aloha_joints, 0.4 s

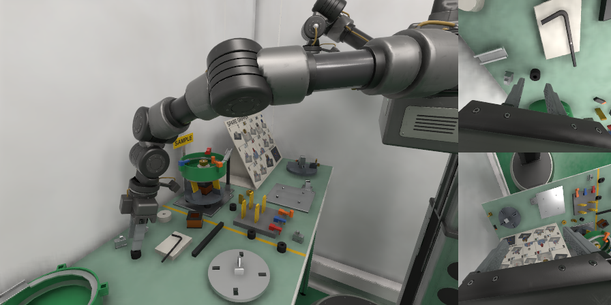R joints 121 11 -85 119 -83 32 -158, 382 -59 383, 0 0 -100, 0 100 0, 110. L joints 87 41 -122 55 -58 2 -8, 619 548 53, 12 23 -97, -88 47 0, 40. Torso joints 828. Base. Camera 184 844 442, 47 -82 -32, -86 -50 1
[1.520, 0.710, -2.135, 0.960, -1.004, 0.034, -0.140, 0.37, 2.118, 0.196, -1.481, 2.085, -1.456, 0.561, -2.766, 1.00, 0.828, 0.000, 0.000, 0.000]

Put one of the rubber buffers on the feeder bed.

[1.479, 0.693, -2.134, 0.919, -0.972, 0.040, -0.147, 0.37, 2.118, 0.196, -1.482, 2.082, -1.457, 0.561, -2.768, 1.00, 0.828, 0.000, 0.000, 0.000]
